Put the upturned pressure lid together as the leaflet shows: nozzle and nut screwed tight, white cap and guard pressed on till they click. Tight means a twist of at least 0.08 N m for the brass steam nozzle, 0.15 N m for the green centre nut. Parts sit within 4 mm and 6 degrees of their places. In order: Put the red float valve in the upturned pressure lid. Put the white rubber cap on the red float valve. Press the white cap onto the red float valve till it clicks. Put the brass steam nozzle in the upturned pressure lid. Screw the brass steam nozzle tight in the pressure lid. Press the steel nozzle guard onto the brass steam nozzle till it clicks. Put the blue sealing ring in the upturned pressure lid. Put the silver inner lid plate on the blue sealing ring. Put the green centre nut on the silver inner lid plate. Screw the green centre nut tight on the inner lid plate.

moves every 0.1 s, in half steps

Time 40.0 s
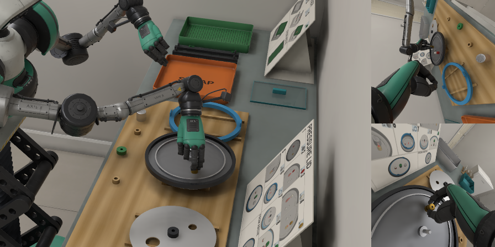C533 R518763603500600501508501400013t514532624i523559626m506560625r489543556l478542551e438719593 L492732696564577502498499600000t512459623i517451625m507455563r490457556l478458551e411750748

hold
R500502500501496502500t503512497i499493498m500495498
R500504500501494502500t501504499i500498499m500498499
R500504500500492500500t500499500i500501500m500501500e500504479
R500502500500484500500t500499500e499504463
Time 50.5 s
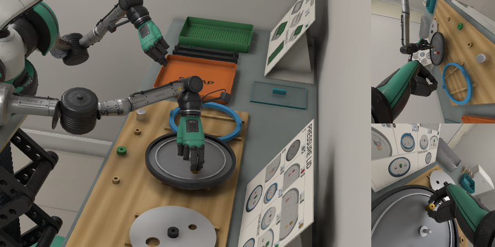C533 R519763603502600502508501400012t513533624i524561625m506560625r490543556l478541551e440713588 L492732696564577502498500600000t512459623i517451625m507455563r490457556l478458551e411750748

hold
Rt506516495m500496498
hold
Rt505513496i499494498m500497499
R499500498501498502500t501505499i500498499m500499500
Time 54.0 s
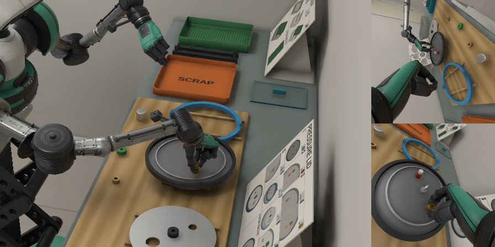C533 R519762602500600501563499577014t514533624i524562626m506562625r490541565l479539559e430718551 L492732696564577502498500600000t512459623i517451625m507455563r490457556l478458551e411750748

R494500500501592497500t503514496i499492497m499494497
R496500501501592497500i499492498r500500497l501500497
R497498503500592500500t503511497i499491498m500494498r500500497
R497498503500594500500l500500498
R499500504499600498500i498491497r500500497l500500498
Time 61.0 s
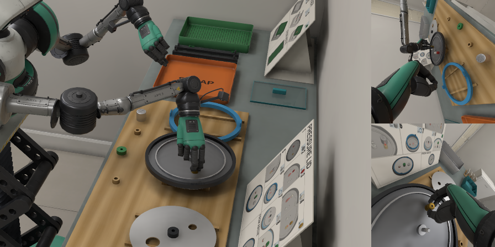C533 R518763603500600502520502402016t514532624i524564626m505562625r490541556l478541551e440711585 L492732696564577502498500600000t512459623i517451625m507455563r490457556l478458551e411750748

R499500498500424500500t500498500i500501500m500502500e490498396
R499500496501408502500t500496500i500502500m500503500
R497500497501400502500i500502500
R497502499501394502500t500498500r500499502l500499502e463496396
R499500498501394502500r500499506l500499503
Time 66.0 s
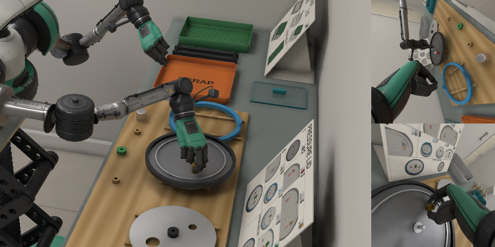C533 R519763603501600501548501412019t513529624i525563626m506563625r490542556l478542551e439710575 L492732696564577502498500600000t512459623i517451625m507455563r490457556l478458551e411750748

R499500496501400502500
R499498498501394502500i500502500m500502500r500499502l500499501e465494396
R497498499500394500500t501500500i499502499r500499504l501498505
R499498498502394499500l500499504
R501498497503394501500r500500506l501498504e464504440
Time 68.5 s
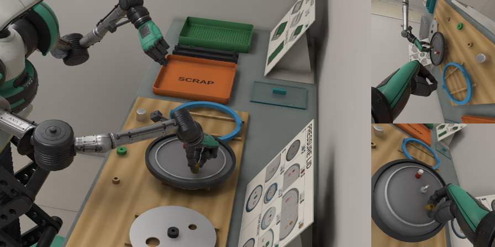C533 R520762602501600501563499578013t514532625i524561626m506560625r490540565l478539559e430714551 L492732696564577502498500600000t512459623i517451625m507455563r490457556l478458551e411750748

R497500499501588497500t504527490i498490495m499489495e472472452
R498500501501584497500t504524491i498488495r500500497l501501497
R499500503502584499500r500500497e496492493
R499500503502588499500i497487496r500500497l500500498
R501500502502592499500r500500497l500500498
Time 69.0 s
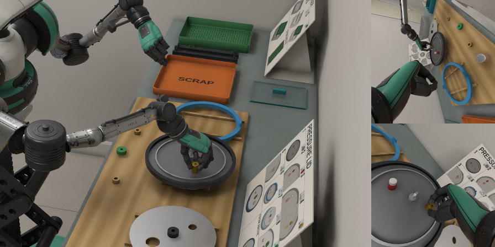C533 R519762602501600502600498509011t514534624i524562626m506560625r490540561l479540555e427710545 L492732696564577502498499600000t512459623i517451625m507455563r490457556l478458551e411750748

R501500502500596500500
R501500502500598500500r500501497l500501498e536492560
R501500502500598500500
R502498499500598500500
R500500500500588500500r500501498l500501499e534496586
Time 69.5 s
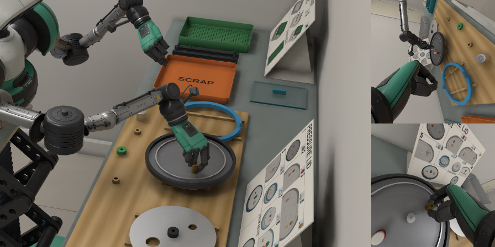C533 R518763603502600502570501428011t514534624i524561626m506559625r490541557l479541552e435710560 L492732696564577502498499600000t512459623i517451625m507455563r490457556l478458551e411750748

R500500500498566501500
R500498500499548503500
R501498497501540502500r499501499l500501499
R501500497501540502500
R499498498501540502500
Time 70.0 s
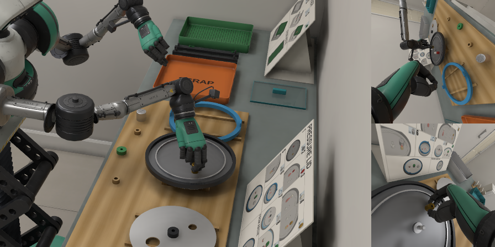C533 R518763603501600502533501406011t514533624i524561626m506559625r490543556l478542551e439710576 L492732696564577502498499600000t512459623i517451625m507455563r490457556l478458551e411750748

R500498500500540500500
R500500500500540500500
R499500498501534502500t506524491i497488495
R499500498501518502500
hold
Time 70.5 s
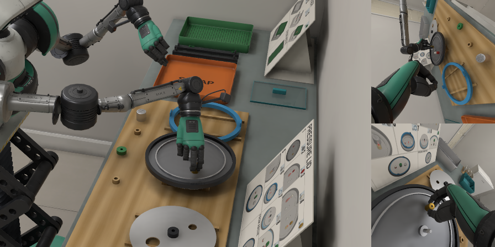C533 R518764603501600501508501400012t514533624i523561625m506559625r490543556l478542551e440710588 L492732697564577502498499600000t512459623i517451625m507455563r490457556l478458551e411750748

hold
R499500498500500500500
hold
hold
hold
R499500498501498502500t505522492i498488496m500492496
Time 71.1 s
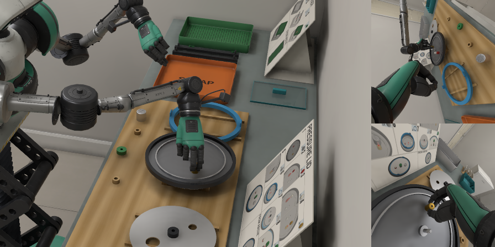C533 R518764603502600501508501400012t514533624i523561625m506559625r490543556l478542551e440711588 L492732696564577502498500600000t512459623i517451625m507455563r490457556l478458551e411750748

R499498498501496502500t502510497i499495498m500496498
R499498498503492501500t500499500i500501500m500501500
R499500498503484501500t500499500
R499500498501456502500t500499500i500502500m500502500
R499500498499424503500t500499500i500502500m500502500
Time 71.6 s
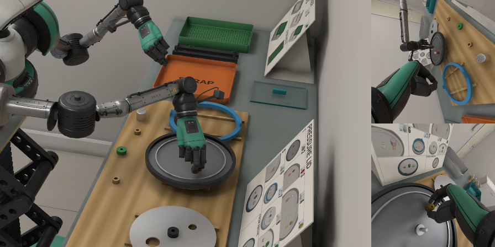C533 R519763603502600501533501406017t514530625i523563625m505561625r490543556l478542551e440711580 L492732696564577502498500600000t512459623i517451625m507455563r490457556l478458551e411750748

R497502497499406503500t500497500i500504500m500504500e479494389
R497502497501398504500t500497499i500502500m500505500r500499504l501498503
R497500499501394504500t501497499m501503500l501497504
R498498501501394502500t501499500r500498506l500499503e461498412
R498500501501394502500t501500500l500499502
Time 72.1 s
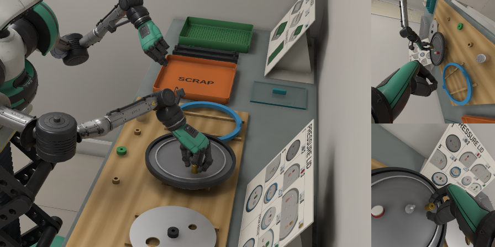C533 R518763603500600501596500474024t515527624i523566625m506566625r490540561l478540555e432710553 L492732696564577502498500600000t512459623i517451625m507455563r490457556l478458551e411750748

R499500498501394502500t500501500r500500502l500500502
R501498497502400499500t500501500r500500502e475500460
R503498497502408499500r500500502l501500502
R504496499503414501500r500500502
R502498499503414501500r500500502l500500502
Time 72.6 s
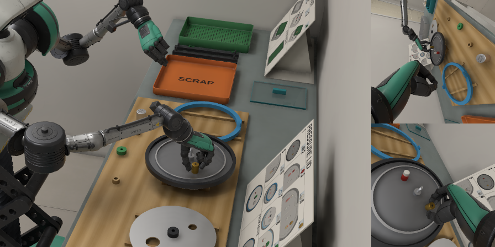C533 R519762602501600500582499557023t515528624i523566625m506566625r490540564l479540557e426712544 L492732696564577502498499600000t512459623i517451625m507455563r490457556l478458551e411751748

R503498501503414501500r500500502l500500502
R503500501503416501500
R503500501500418500500
R503498501500426500500
R501498502500456500500
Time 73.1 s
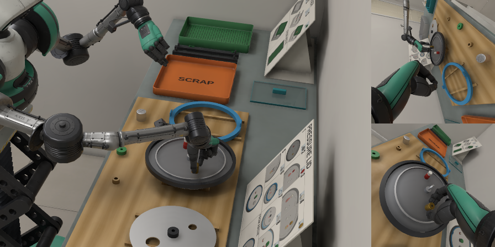C533 R520763602501600502525498597023t515528624i523566625m506566625r490540566l478540559e434715560 L492732696564577502498499600000t512459623i517451625m507455563r490457556l478458551e411750748

R499498503500484500500
hold
hold
hold
Ri500499500m500499500
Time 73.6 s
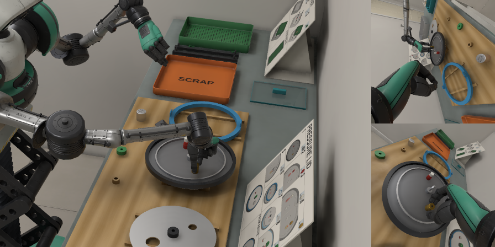C533 R520763602501600501522498598023t515528624i523566625m506566625r490540566l478540559e436715563 L492732696564577502498499600000t512459623i517451625m507455563r490457556l478458551e411750748

R500500500500504500500t500505500i500495500m500495500
R500500500500506500500
R499500498500510500500t500505500i500494500m500495500
R499500498500518500500t500499500i500499500m500495500e492500475
R499500498500530500500t500504499i500497499m500498499
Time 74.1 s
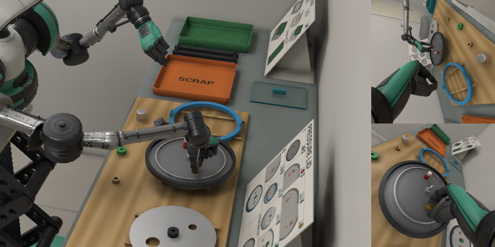C533 R520763602501600501533498595016t515530625i524562626m507560626r490540566l478540559e434715559 L492732696564577502498500600000t512459623i517451625m507455563r490457556l478458551e411750748

R499500498500542500500t501513496i499493497m499495497r500500498l501500499
R499502498502548499500t503521493i498489496m499491495r500500497l501500497
R499500498502550499500t503523492i498488496m499490495r500500497e477490455
R498500501500550500500r500500497l501500498
R500500500500548500500r500500497l501500498
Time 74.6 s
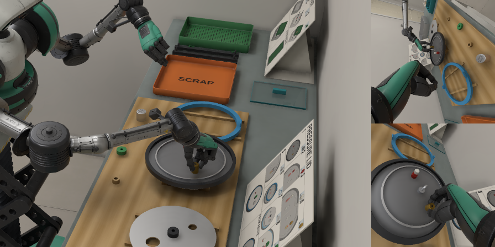C533 R520762602501600501570498571012t513533624i525561625m505559625r490540562l479540556e429714548 L492732696564577502498500600000t512459623i517451625m507455563r490457556l478458551e411751748

R500500500502548499500t504521492l500500498
R499500498500550500500i497488496r500500497l500500498
R499500498500550500500
R500500500500550500500t506521492r500501497l500501498
R499500498500550500500e503480501
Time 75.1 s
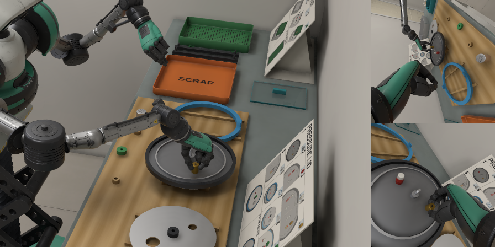C533 R519762602501600502594498534011t511534624i525560625m505560625r490541558l478540553e426710544 L492732696564577502498500600000t512459623i517451625m507455563r490457556l478458551e411751748

R499500498500550500500
R499500498500550500500t509520493m500490496r500501499l500501499
R499500498500550500500
R499500498500550500500
R499500498500548500500t511520492i497488495r500501499
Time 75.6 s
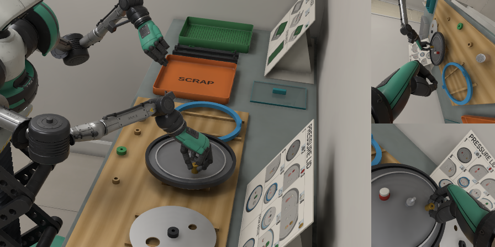C533 R519763602501600502599499489010t510534623i525560625m506558624r490542557l478542552e429707547 L492732696564577502498499600000t512459623i517451625m507455563r490457556l478458551e411751748

R500500500500536500500e514492523
R501500502500524500500t513520493i496487495l500500499
R500500500500498500500
Rt513521492m500495497r499501499
hold
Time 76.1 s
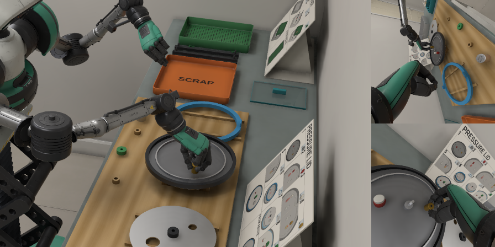C533 R519763602501600502598499480009t511534623i524561625m506556623r490543556l478542551e430707549 L492732696564577502498499600000t512459623i517451625m507455563r490457556l478458551e411750748

hold
Rt513521492i497485494m500496498
Rt513522491i497484494
R499500503500504500500t513523491m500495498
R499498503500508500500i497483493
R501498504500508500500
R501500502500508500500t514523491
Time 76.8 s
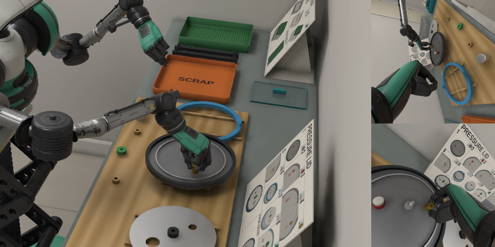C533 R519763602501600502597499476009t512534623i523561625m506556623r489543556l478542551e430707550 L492732696564577502498499600000t512459623i517451625m507455563r490457556l478458551e411750748

R499498503500508500500
hold
hold
Rt513524490i498482493m500499499
hold
R501500504500502500500
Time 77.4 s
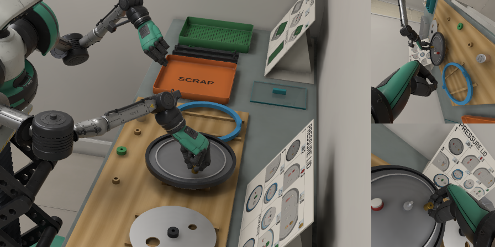C533 R518763602501600502596499473008t513535623i524562625m506553622r489543556l478542551e430707550 L492732696564577502498499600000t512459623i517451625m507455563r490457556l478458551e411750748

R502500506500506500500
R502498506500510500500i496481492m500500501
R502498506502510499500
hold
R501498504500502500500
Rt514524490i498481493
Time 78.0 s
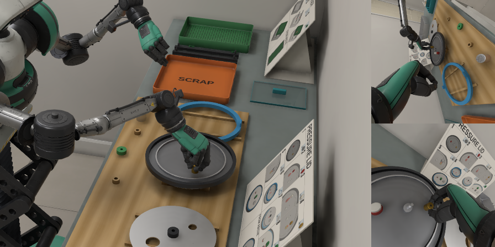C533 R518763602501600502594499467008t513535623i522562625m506554623r489543556l478542551e431707551 L492732696564577502498499600000t512459623i517451625m507455563r490457556l478458551e411750748

hold
Rt512520492i499484494
Rt506509498i499493498
Rt500499500i499500500
R501496504t500499500i499501500m500501500
Rt501499500i499502500m500503500
R501496502t501498500i499502500m500503500
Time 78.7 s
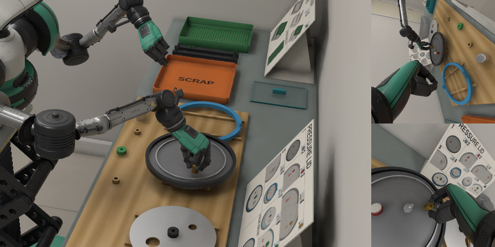C533 R519763602501600502594499467013t512532624i522564626m506556623r489543556l478542551e431707552 L492732696564577502498499600000t512459623i517451625m507455563r490457556l478458551e411750748

R501496502t501496500i499504500m500506501r500500501
Rt503493500i501505499m500511501r500499502l500499501
Ri501502499m501513501r500498506l501498505
Rt502497501i501500500m501507501r500499504l501499504
Rm500501501r500499506l501499506
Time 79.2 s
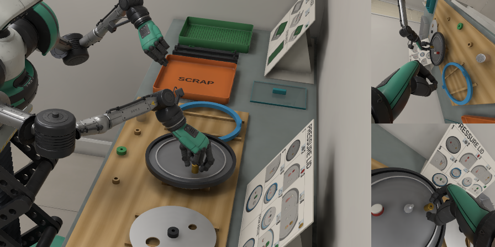C533 R519762602501600502594499467028t515525624i523568625m506569625r490541561l478540555e431707552 L492732696564577502498499600000t512459623i517451625m507455563r490457556l478458551e411750748

Ri501500500r500499505
R499500498m500499500r501498503l501499504
Rr500500502
Rr500500501l500500501
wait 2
Lt505476490i503517492
Lt504487496i502507497m500502508
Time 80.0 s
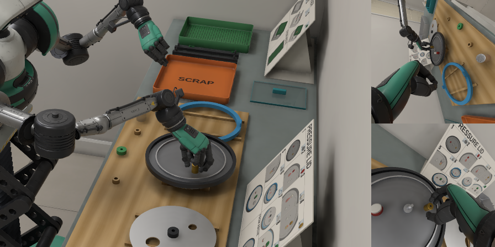C533 R519762602501600502594499467027t515525625i524568625m506568625r490540566l478539560e431707552 L492732696564577502498499600000t512458623i517451625m507455563r490457556l478458551e411750748

Lt502512503i500481504m499498533r500501502l500501501
Lt500537504i503457502m498471555r500500504l501502503
Lt498549500i503455500m498446549r500503506l501503504
Lt502534498i505470497m500444525r500502506l500501504
Lt502521496i504483496m502467505r500501505
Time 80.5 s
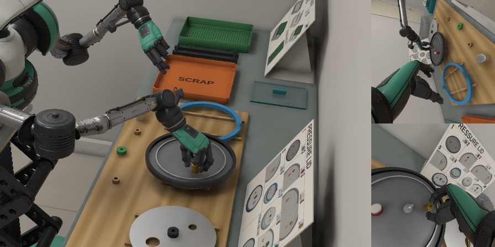C533 R519762602501600502594499467027t515525625i524568625m506568625r490540566l478539560e431707552 L492732696564577502498499600081t513502626i521403627m505408626r490460562l478461555e411750748

Lt502511497m502485499r500500502l500500502
Lm501495500r500500502
Ll501500502
Lm500499500
R497490499 L495508497t500491501i500504501m500505500l500500502
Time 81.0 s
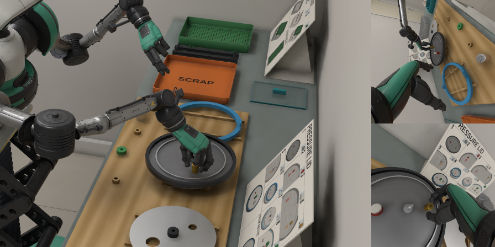C533 R519762602501600502594499467027t515525625i524568625m506568625r490540566l478539560e431707552 L492732696564577502498499600096t515512623i524394624m506394625r490460566l479461558e411750748

R497470497 L482532495500504500500t500485502i500510501m500510500
R488452487497494499500 L472560492500508500500t500484501i500512501m500512500l500500501
R465442469490480495500 L470586491500514500500t500487500i500511500m500512500
R446440450481466493500 L467598489500518500500t500489500i500511500m500512500
R434444437476452491500 L455596485500516500500i500511500m500512500
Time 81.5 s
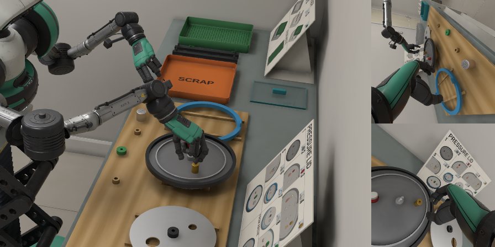C533 R512750596505600495598494480027t515525625i524568625m506568625r490540566l478539560e425702542 L486750694564577495508500600065t515491624i524412626m506411625r490460566l478461560e397760743

R428452433472442490500e413476412 L446584482500514500500t500493500i500511500m500512500
R426462433469440489500e399484414 L443568480500510500500t500496500i500504500m500505500
R427470435469440489500e395496426 L453550484t500497500i500504500m500504500
R429476436469438489500e388500437 L469538489t500499500
R431480436472438490500 L483528493t500492499i500506499m500506499r500500498l500500499
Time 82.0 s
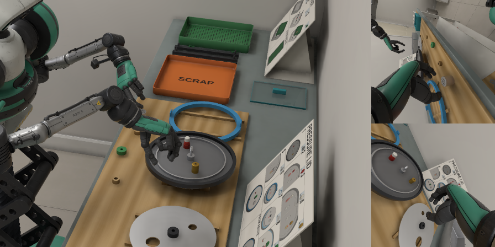C533 R494739577527593475591484537027t515525625i524568625m506568625r490540566l478539560e397699520 L473767689564576490515501599047t515485625i524422626m506423625r490460566l478461560e377765737

R429484434472438490500 L492514496t499500500i500501500m500501500r499500500l501500500
R428484433470440491500 L497504499t500501500r500500501
R425482429472440490500 Lt500502500r500500501
R428482433474444491500
R436482436479454492500
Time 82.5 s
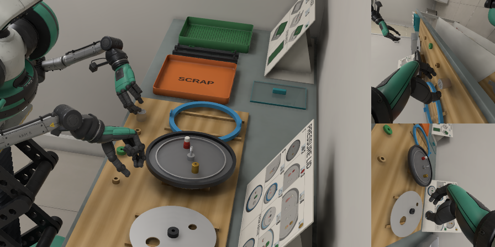C533 R475734558552581472556492582027t515525625i524568625m506568625r490540566l478539560e364704513 L472769689564576490515501599044t515483624i524423626m506424625r490460566l479461560e375765737

R448484447486464494500
R463490462491476497500
R478494476493486498500
R489496487
hold
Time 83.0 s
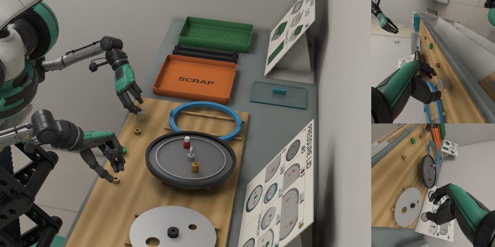C533 R466731549561576476539498592027t515525625i524568625m506568625r490540566l478539560e351706515 L472769689564577490515501599044t515483624i524423626m506424625r490460566l479461560e376765737

hold
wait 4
R501500502
hold
hold
hold
